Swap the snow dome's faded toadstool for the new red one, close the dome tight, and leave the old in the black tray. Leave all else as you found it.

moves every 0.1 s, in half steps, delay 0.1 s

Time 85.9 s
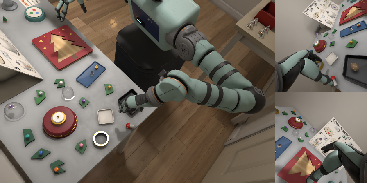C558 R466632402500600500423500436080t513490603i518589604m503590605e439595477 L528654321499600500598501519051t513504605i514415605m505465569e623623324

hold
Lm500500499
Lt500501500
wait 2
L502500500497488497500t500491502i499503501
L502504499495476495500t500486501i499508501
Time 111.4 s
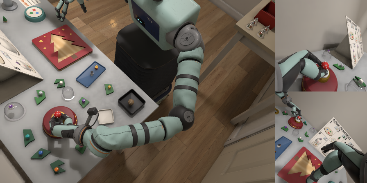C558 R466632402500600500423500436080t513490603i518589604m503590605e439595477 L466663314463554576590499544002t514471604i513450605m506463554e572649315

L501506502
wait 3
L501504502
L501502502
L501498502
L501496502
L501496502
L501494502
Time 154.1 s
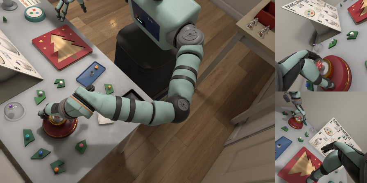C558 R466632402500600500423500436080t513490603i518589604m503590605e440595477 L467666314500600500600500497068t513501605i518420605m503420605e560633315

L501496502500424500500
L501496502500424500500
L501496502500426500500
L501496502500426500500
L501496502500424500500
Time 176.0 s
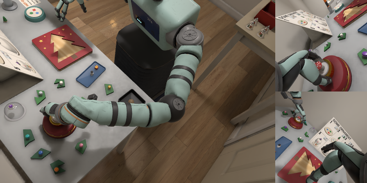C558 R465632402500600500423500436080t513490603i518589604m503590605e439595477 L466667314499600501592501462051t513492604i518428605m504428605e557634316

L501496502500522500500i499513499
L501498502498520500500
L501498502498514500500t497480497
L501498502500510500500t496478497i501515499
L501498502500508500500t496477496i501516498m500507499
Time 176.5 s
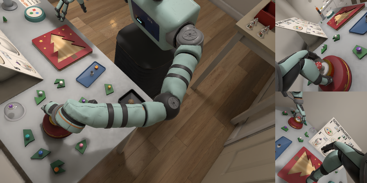C558 R466632402500600500423500436080t513490603i518589604m503590605e439595477 L466667314499600500585501447051t515492604i516428605m504429605e553635318

L501498502500508500500t496476496
L501498502500508500500t495476496
L501498502500508500500t495477496
L501496502500498500500
Lt494477496i501514499
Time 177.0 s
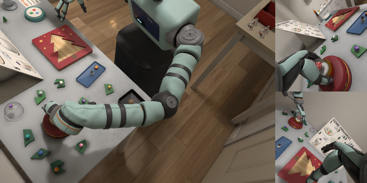C558 R466632402500600500423500436080t513490603i518589604m503590605e439595477 L466667314499600501582501443051t515492605i517429605m503429605e552635319

hold
hold
hold
L501498502500506500500t493478497
L501498502500510500500
L501498502500512500500t493479497i500513499m501506500
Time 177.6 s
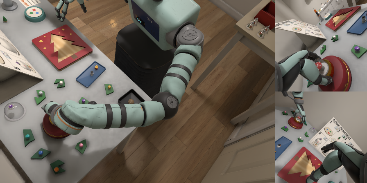C558 R466632402500600500423500436080t513490603i518589604m503590605e439595477 L466667314499600501582501443051t515492605i517429605m503429605e551635319

L501498502500512500500t492480497
L501498502500510502500t492477496i501514499m502506499
L500498502500508500500t492476496i501515499m502507499
L500498500500508500500
hold
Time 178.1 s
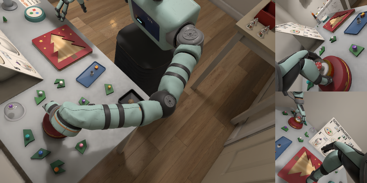C558 R466632402500600500423500436080t513490603i518589604m503590605e439595477 L466667314499600501578501438051t515492605i518429605m504429605e550635320

hold
L501498502500500500500
Lt490476495
hold
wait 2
L501498502500500500500
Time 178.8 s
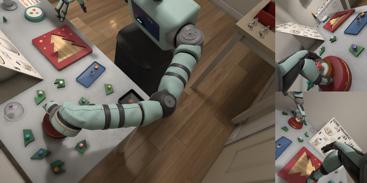C558 R466632402500600500423500436080t513490603i518589604m503590605e439595477 L466667314499600501579501438050t515492605i518429605m504429605e550635319

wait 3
Lt495486498i500509499m501504499
Lt499498500i500502500m500501500
Lt500501500i500499500m500499500
Lt499501500i500498500m500498500
Lt499501500i500498500m500498500
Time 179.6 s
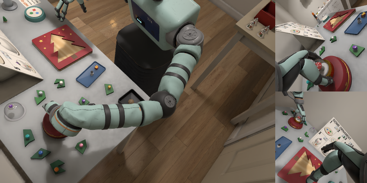C558 R465632402500600500423500436080t513490603i518589604m503590605e439595477 L466667314499600501579501439054t515495605i518428605m504428605e550635319

Lt499502500i500497500m500497500
Lt499507500i500493500m500493500
Lt498511500i500490500m500490500
Lt498508500m499492500
hold
hold
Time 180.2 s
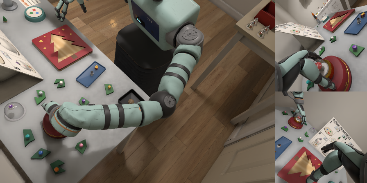C558 R465632402500600500423500436080t513490603i518589604m503590605e439595477 L466667314499600501579501438075t513505605i518417605m504418605e550635319

hold
L502480500500502500500
L502462500
L503458503
L503460503
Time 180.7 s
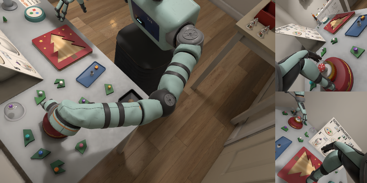C558 R465632402500600500423500436080t513490603i518589604m503590605e440595477 L466662314499600501578501437076t513505605i518416605m503416605e549633320

L501460502
L501460502
L501458502
L504458501
L519460498500490500500
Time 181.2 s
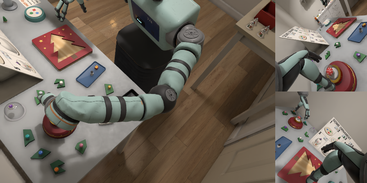C558 R465632402500600500423500436080t513490603i518589604m503590605e439595477 L466651313499600501578501437076t513505605i518416605m503416605e548628321

L536460496498478501500
L545460494500474502500
L543460494500476500500
L540462495500476500500
L540462495502474500500
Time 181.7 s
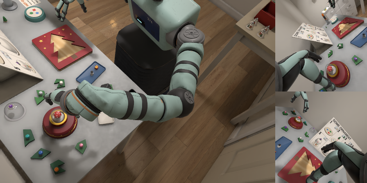C558 R466632402500600500423500436080t513490603i518589604m503590605e439595477 L476641312499600500589501454076t513505605i518416605m503416605e559623316

L547468495500474500500
L552476496500474500500
L554482497502474499500
L552484496502472499500
L552484496500472500500
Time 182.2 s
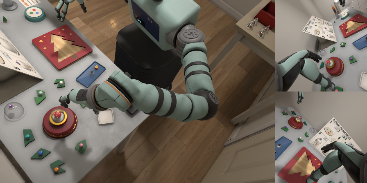C558 R466632402500600500423500436080t513490603i518589604m503590605e439595477 L489635311498600500598501479076t513505605i518416605m503416605e576619313

L555484495500474500500
L556482497500474498500
L554480497500474498500
L552480496500472500500
L552482496500472500500
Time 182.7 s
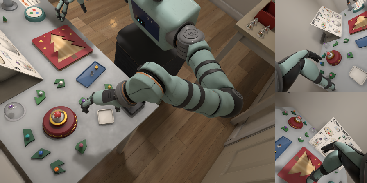C558 R466632402500600500423500436080t513490603i518589604m503590605e439595477 L504631309498600499600502506076t513505605i518416605m503416605e593614315

L554480497500474498500
L550480496500476498500
L532486497502484500500
hold
hold
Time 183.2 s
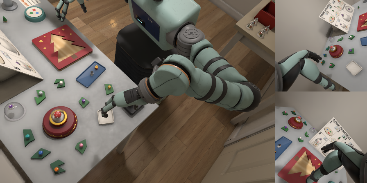C558 R466632402500600500423500436080t513490603i518589604m503590605e439595477 L516627308498600500596502526076t513505605i518416605m503416605e606610319

hold
hold
hold
hold
L499496504
hold
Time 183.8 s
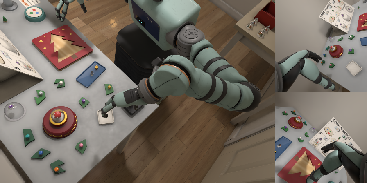C558 R466632402500600500423500436080t513490603i518589604m503590605e439595477 L515627308499600500597501526076t513505605i518416605m503416605e606610319

hold
hold
hold
hold
hold
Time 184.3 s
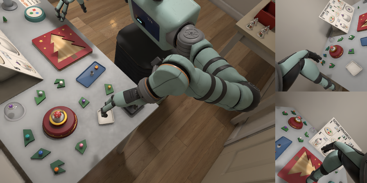C558 R466632402500600500423500436080t513490603i518589604m503590605e439595477 L515627308499600500597501526076t513505605i518416605m503416605e605610319

hold
hold
hold
hold
hold
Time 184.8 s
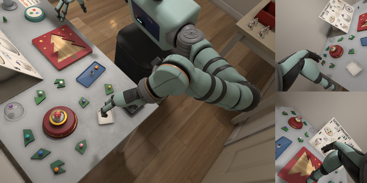C558 R466632402500600500423500436080t513490603i518589604m503590605e439595477 L515627308499600500597501526076t513505605i518416605m503416605e605610319

done
